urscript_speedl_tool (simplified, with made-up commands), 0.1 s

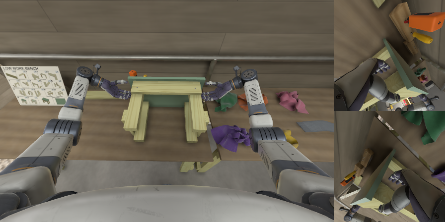R 230 452 519, -100 0 2, 0 99 11, 81, tips 15 -1 124, 21 94 125, 4 95 126, -13 95 122, -28 96 106. L -238 451 531, 100 0 -2, 0 -99 -12, 81, tips 15 1 124, 21 -94 125, 4 -95 125, -13 -95 121, -28 -96 107. Base. Head 0 52. Camera 700, 0 79 62, 100 0 0

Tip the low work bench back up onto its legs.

right: speedl(in_tool([-0.009, -0.001, 0.093, 0.00, 0.00, 0.00]), a=5)
right: rq_move(41)
right: set_thumb([0.000, 0.000, 0.000])
right: set_index([0.000, 0.000, 0.000])
right: set_middle([0.000, 0.000, 0.000])
right: set_ring([0.000, 0.000, 0.000])
right: set_little([0.000, 0.000, 0.000])
left: speedl(in_tool([-0.004, 0.006, 0.095, 0.00, 0.00, 0.00]), a=5)
left: rq_move(40)
left: set_thumb([0.000, 0.000, 0.000])
left: set_index([0.000, 0.000, 0.000])
left: set_middle([0.000, 0.000, 0.000])
left: set_ring([0.000, 0.000, 0.000])
left: set_little([0.000, 0.000, 0.000])
set_base([0.000, 0.000, 0.00])
set_head([0.00, 0.00])
